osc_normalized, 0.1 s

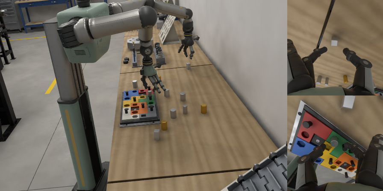R 346 81 85, 0 0 -100, 81 -58 0, 49, tips 0 -34 145, 23 98 133, 0 33 146, -23 103 129. L 538 609 105, 0 0 -100, 57 -82 0, 42, tips 0 31 145, 23 -103 129, 0 -29 146, -23 -103 129. Base. Camera 694 -1444 772, -23 88 -42, 97 21 -9

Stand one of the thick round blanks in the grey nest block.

[0.096, 0.004, 0.052, 0.000, 0.000, 0.000, 0.21, 0.000, 0.000, 0.000, 0.000, 0.000, 0.000, 0.000, 0.000, 0.000, 0.000, 0.000, 0.000, 0.000, 0.000, 0.000, 0.000, 0.000, 0.000, 0.33, 0.000, 0.000, 0.000, 0.000, 0.000, 0.000, 0.000, 0.000, 0.000, 0.000, 0.000, 0.000, 0.000, 0.000, 0.000]
